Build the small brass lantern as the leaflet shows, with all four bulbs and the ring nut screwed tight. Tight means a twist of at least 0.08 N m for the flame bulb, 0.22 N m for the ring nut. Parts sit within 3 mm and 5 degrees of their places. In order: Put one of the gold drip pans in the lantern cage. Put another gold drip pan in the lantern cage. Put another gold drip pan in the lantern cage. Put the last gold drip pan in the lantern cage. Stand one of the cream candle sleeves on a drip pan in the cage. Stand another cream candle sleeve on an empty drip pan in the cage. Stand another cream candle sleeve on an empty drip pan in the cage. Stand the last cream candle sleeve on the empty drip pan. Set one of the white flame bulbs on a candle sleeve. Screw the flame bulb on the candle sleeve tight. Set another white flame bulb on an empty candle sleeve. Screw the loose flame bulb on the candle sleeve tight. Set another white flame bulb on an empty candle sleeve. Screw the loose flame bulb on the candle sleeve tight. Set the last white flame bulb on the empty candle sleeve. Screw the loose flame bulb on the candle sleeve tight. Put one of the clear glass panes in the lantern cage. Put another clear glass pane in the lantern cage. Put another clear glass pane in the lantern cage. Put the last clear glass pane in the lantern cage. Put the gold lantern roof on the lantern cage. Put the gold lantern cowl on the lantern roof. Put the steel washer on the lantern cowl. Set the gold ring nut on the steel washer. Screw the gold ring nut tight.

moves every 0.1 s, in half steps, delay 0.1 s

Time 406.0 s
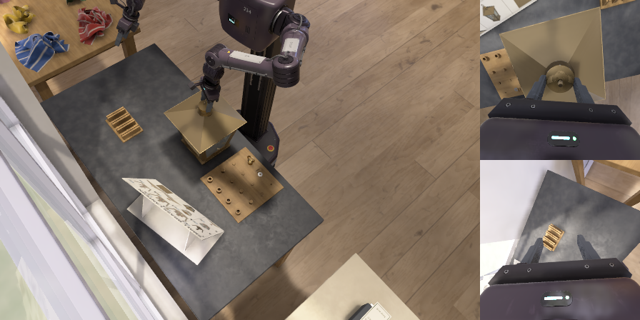C561 R388834583457588482524531592068e427774668 L486851510484599493463500593055e559757482

hold
L504498500
L504490500
L504470500
L506452501
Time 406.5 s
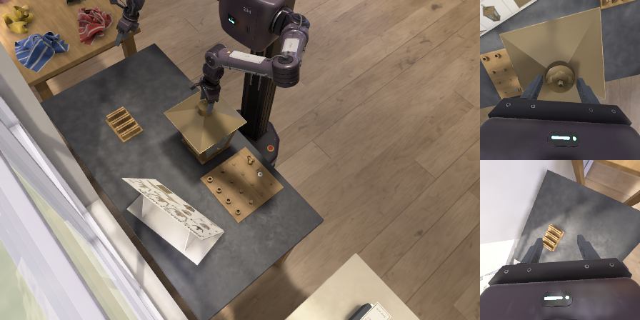C561 R388834582457588482524531592068e427774668 L486849510484599494463500593069e559756482

L506440501
L515440491500506500473
L539452472500516500500e556478500
L565474452500526498500e582474502
L586504442500536496500e594490501
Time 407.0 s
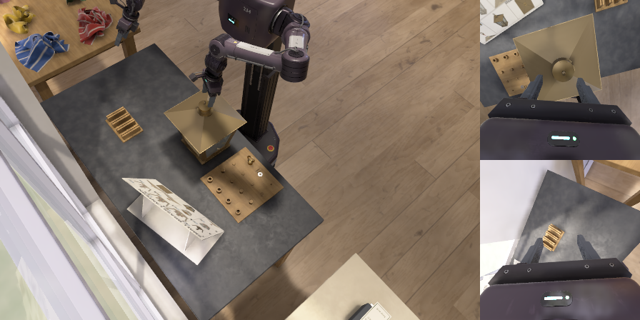C561 R388834583457588482524531592068e427774668 L492835506484599495471500596066e573749483

L594532441501540494500e593518497
L592556445501538494500e577536498
L583572450501536494500e562548498
L575582457499534492500e549550497
L570588459499532492500e536542500
